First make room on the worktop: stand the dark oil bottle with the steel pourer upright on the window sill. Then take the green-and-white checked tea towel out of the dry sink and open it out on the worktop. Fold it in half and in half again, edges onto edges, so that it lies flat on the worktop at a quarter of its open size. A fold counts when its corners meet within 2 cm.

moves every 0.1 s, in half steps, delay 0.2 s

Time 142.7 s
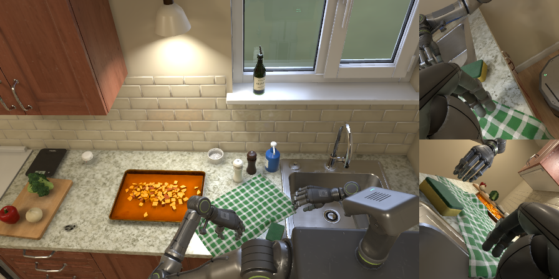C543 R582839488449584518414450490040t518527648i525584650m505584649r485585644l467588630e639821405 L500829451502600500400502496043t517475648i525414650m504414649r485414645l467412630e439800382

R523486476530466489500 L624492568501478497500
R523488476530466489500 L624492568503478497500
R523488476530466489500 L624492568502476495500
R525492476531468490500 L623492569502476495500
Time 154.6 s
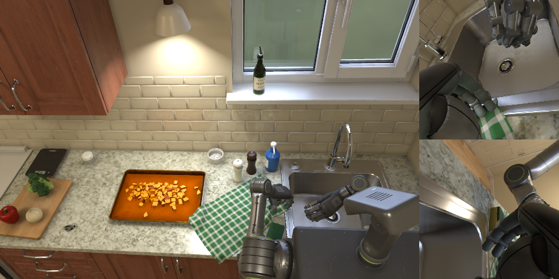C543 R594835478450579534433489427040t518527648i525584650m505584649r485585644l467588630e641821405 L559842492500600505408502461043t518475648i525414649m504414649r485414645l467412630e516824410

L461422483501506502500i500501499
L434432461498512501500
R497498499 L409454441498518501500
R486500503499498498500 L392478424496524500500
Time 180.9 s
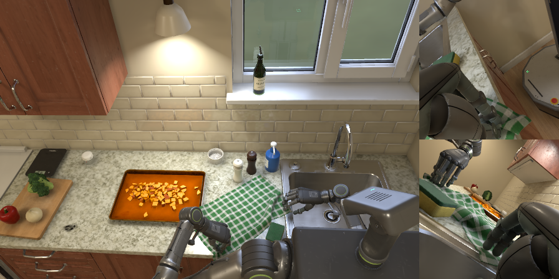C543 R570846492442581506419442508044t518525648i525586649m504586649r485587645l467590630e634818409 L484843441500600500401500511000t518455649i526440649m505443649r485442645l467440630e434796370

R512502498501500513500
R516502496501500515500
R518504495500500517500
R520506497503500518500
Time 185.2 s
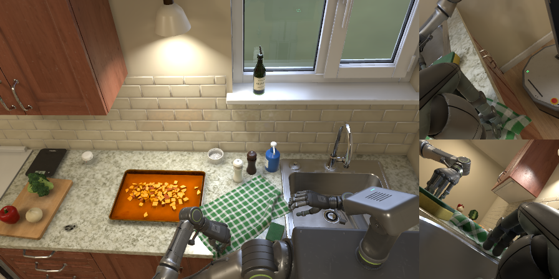C543 R576848490426567507433426506044t518525648i525586649m504586649r485587645l467590630e642820408 L484843441499600500401499511000t518455649i526440649m505443649r485442645l467440630e434796370

R478486498497500475500
R478490500497500475500
R481492501499500481500
R487496501499500487500
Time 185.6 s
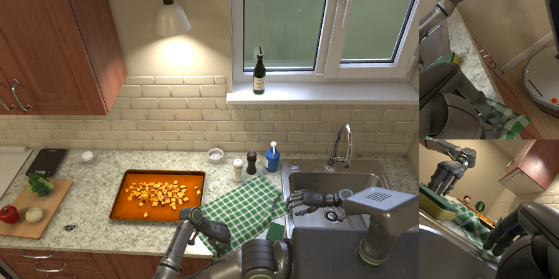C543 R572846490436576506424435508044t518525648i525586649m504586649r485587645l467590630e637820407 L484843441499600500401500511000t518455649i526440649m505443649r485442645l467440630e434796370

hold
hold
hold
hold
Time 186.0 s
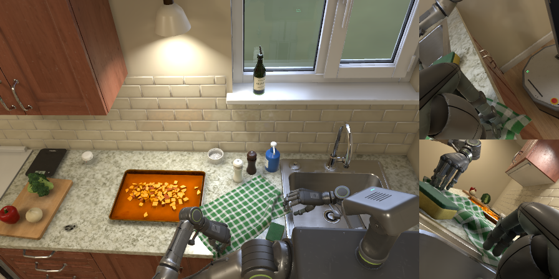C543 R571846490440580505421440508044t518525648i525586649m504586649r485587645l467590630e635819407 L484843441499600500401499511000t518455649i526440649m505443649r485442645l467440630e434796370

hold
R501500497
R501504497
R501508497
R501508497
R502508499
R502508499
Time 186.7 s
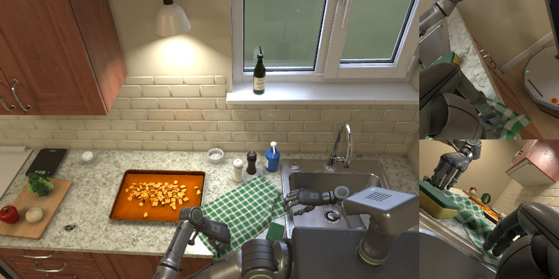C543 R571847490440580505421440508044t518525648i525586649m504586649r485587645l467590630e635819407 L484843441499600500401500511000t518455649i526440649m505443649r485442645l467440630e434796370

R501498497m501500500 L501498497
hold
R501496497
Rm500499501
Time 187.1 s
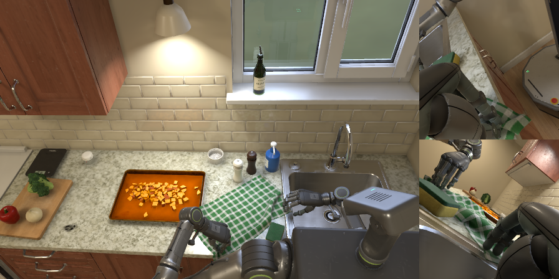C543 R571848490440580506421439508045t518525648i525587649m505588649r485587645l467590630e635819407 L484843441500600500401500511000t517455649i526440649m505443649r485442645l467440630e433796370

hold
Rm500499500
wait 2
R504502499501500502500
R506502498501500504500
R509504496500500506500m499499500
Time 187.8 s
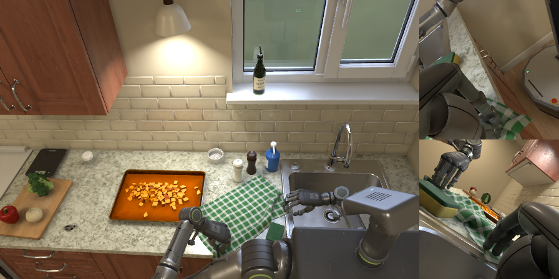C543 R571847490440580505421440508044t518525648i525587649m505587649r485587645l467590630e635819407 L484843441500600500401500511000t517455649i526440649m505443649r485442645l467440630e433795370

R512504498502500510500
R516506496501500513500
R518506497502500516500m500498500
R520508497502500516500
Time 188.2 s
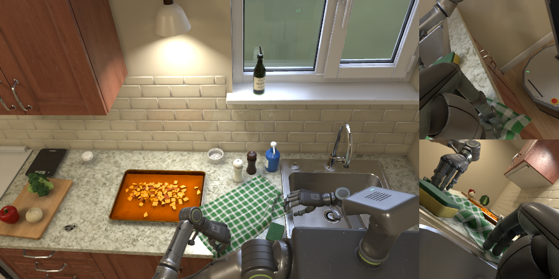C543 R572848490437577506423436507044t518525648i525587649m504587649r485587645l467590630e637819407 L484843441500600500401500511000t517455649i526440649m505443649r485442645l467440630e433795370

R520510497502500516500
R518510495501500515500m501497499
R518510495501500513500
R518508495500502511500
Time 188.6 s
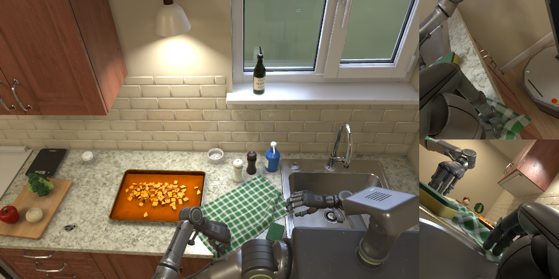C543 R574849490430571507430429506045t518525648i525587649m504588650r485587645l467590630e640820407 L484843441500600500401500511000t517455649i526440649m505443649r485442645l467440630e433795370

R516508496499502509500
Ri500498500m500496499
hold
hold
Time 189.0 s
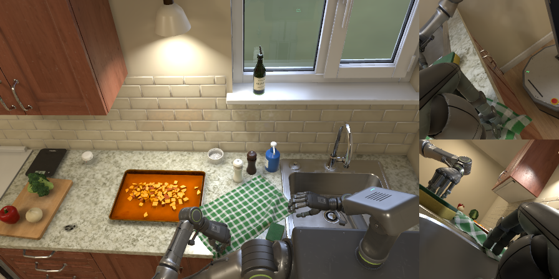C543 R576849490425566508435425507045t518525648i525588649m505588649r485587645l467590630e642820407 L484843441500600500401500511000t517455649i526440649m505443649r485442645l467440630e433796370

Ri500497500m500495499
hold
Ri500496499
hold
Rm499495499
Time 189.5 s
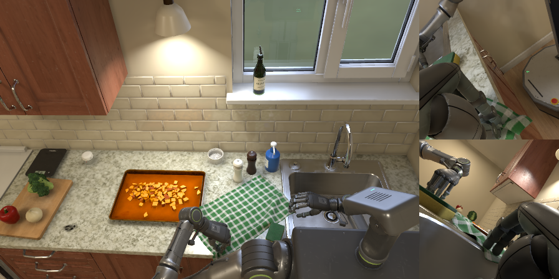C543 R576849490425565508435424507045t518525648i525588650m505588649r485587645l467590630e642820407 L484843441500600500401500511000t517455649i526440649m505443649r485442645l467440630e433796370

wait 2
R501502497t500502500m500497499r500498500l500498500
R499500498t500505500i500495500m501499500r500495500l500495500
R499498498t500505500i500496500m501500500r500495500l500495500
R497496499t500505500i500495500r500495500l500495500
R497494497t500504500i500501500r500495500l500495500
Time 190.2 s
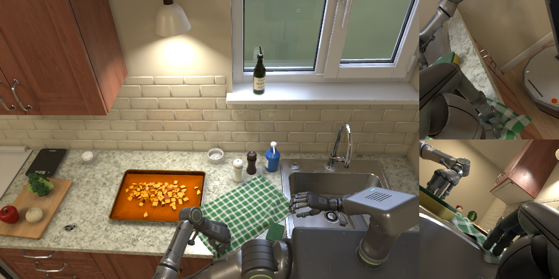C543 R576849490425565508435424507041t518528648i525586649m505587649r485584645l467586630e642820407 L484843441500600500401500511000t517455649i526440649m505443649r485442645l467440630e433796370

R497494497t500504500i500501500r500495500l500495500
R497494497t500504500r500494500l500495500
R497494499t500504500r500494500l500495500
R497492499t500504500r500494499l500495500
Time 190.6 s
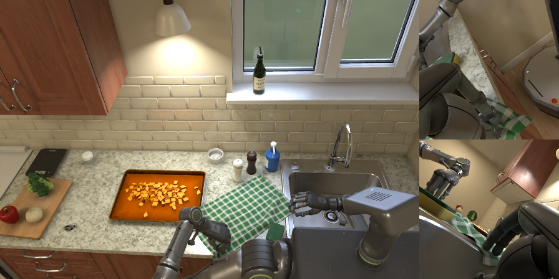C543 R576849490425566507435425507036t518533648i525586649m505587649r485580645l467580630e642820407 L484843441500600500401500511000t517455649i526440649m505443649r485442645l467440630e433795370

Rt500504500r500493499l500495500
R499492498t500504500r500493499l500495500
Rt500504500l500495500
R501492497t500504500r500494500l500495500
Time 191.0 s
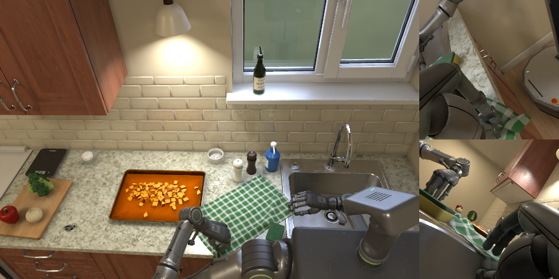C543 R575848490425566508435425507031t518538648i525586649m505587649r485574645l467573630e641820407 L484843441500600500401500511000t517455649i526440649m505443649r485442645l467440630e433795370

R501492497t499504500r500494500l500495500
R501492497t499504500r500494500l501495500
R501492497t500504500r500493499l501495500
Rt500504500r500493499l500495500
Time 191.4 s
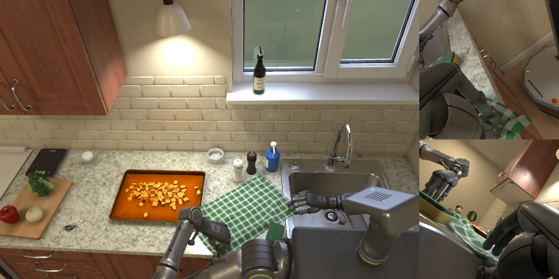C543 R575846490425566508435425507026t518543648i525586649m505587649r485568645l467567630e641820407 L484843441500600500401500511000t517455649i526440649m505443649r485442645l467440630e433795370

R501494497t500504500r500494499l500495500
R501494497t500504500r500494500
Rt500504500
Rt500504500
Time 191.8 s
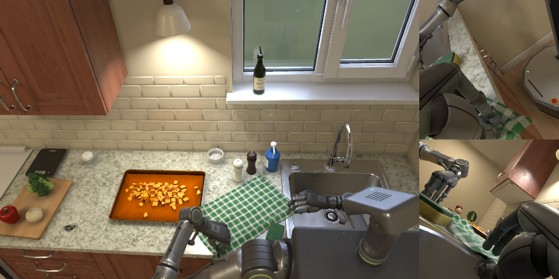C543 R575846490425566507435425507021t518548648i525586649m505587649r485561645l467561630e641820407 L484843441500600500401500511000t517455649i526440649m505443649r485442645l467440630e433795370

Rt500505500
Rt500503499i500497500m500499500r501522499l499518501
Rt501506497i500495499m500497499l500523500
Rt500506497
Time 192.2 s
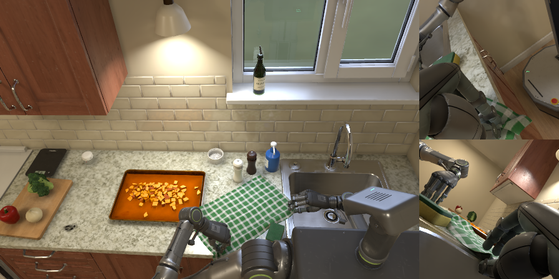C543 R575845490425566507435425507017t518552649i525586649m505587649r484559645l467560630e641820407 L484843441500600500401500511000t517455649i526440649m505443649r485442645l467440630e433795370

Rr500505500
Rt500503499i500498500m500499500
Ri500499500
Rt500501500
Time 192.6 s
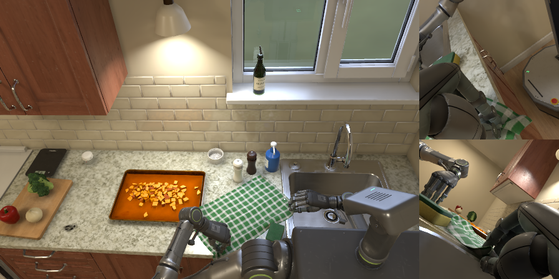C543 R575845490425566507435425507007t518557646i525581648m505584648r485580644l467583630e641820407 L484843441500600500401500511000t517455649i526440649m505443649r485442645l467440630e433795370

R501498497
hold
Rl500499500
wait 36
R501494497
R504492499
R504490499
R506490498
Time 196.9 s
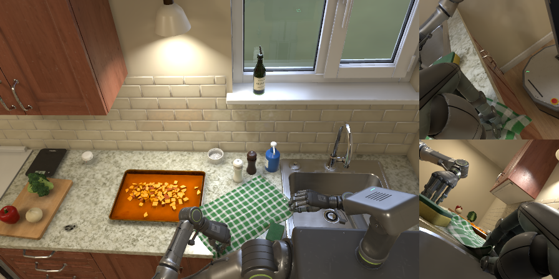C543 R575845490425566507435425507007t518558646i525580648m505584648r485580644l467582630e641820406 L484843441500600500401500511000t517455649i526440649m505443649r485442645l467440630e433795370

Rt500501499
Rt500494502i500501501m500500501r500499500l500499500
Rt500496502i500498501m500497501r500495500l500495500
Ri500497500m500496500
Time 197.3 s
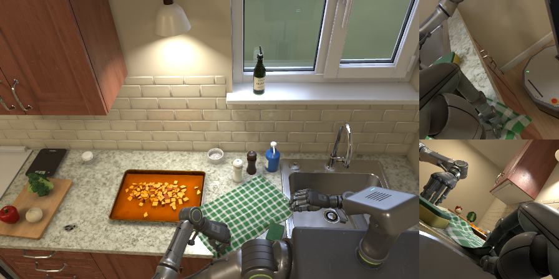C543 R576844490425566507435425507007t518557646i525581649m505584649r485580644l467582630e642820406 L484843441500600500401500511000t517455649i526440649m505443649r485442645l467440630e433795370

Ri500495500m500495500r500495500l500495500
Ri500495500m500495500r500495500l500495500
Ri500496500m500495500r500495500l500495500
Ri500495500m500495500r500495500l500495500
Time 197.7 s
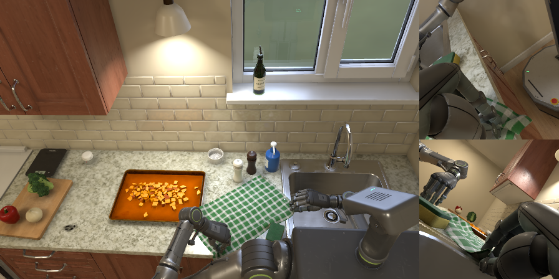C543 R576844490425566507435425507005t518554648i525576649m505578649r485573645l467575630e642820406 L484843441500600500401500511000t517455649i526440649m505443649r485442645l467440630e433795370

Ri500495500m500495500r500495500l500495500
Ri500495500m500495500r500495500l501495500
Rt500497500i500495500m500495500r500495500l501495500
Ri500494500m500495500r500495500l500495500
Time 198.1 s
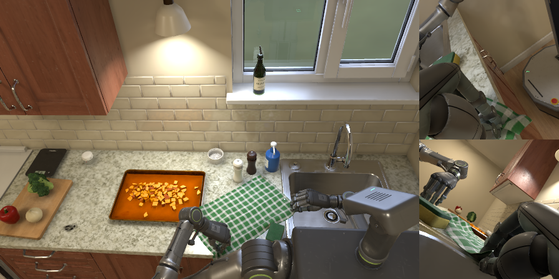C543 R576844490425566507435425507000t518554648i525571649m505572649r485567645l467568630e642820406 L484843441500600500401500511000t517455649i526440649m505443649r485442645l467440630e433795370

Ri500494500m500495500r500495500l500495500
Ri500493499m500495500r500495500l500495500
Ri500493499m500495500r500495500
Rt500501500i500493499m500495500
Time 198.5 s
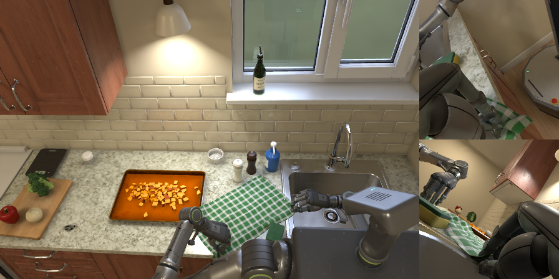C543 R576844490425566507435425507000t518549648i525565650m505566649r485560645l467562630e642820406 L484843441500600500401500511000t517455649i526440649m505443649r485442645l467440630e433795370

Ri499493499m500495500l500499500
Ri499494498m500494499
Rt501507498m500499499
Rt501513496i499494498m500498498
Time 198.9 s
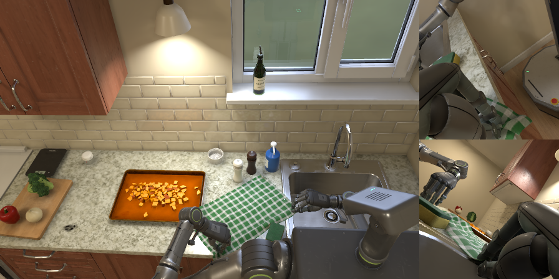C543 R576844490425566507435425507000t517546649i525561650m505560650r485557645l467560630e642820406 L484843441500600500401500511000t517455649i526440649m505443649r485442645l467440630e433795370

Rt502517495i499493497m500498498
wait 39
R501494497 L501496497
R498482501500502500500 L500484500
R494464507499502498500 L497468503
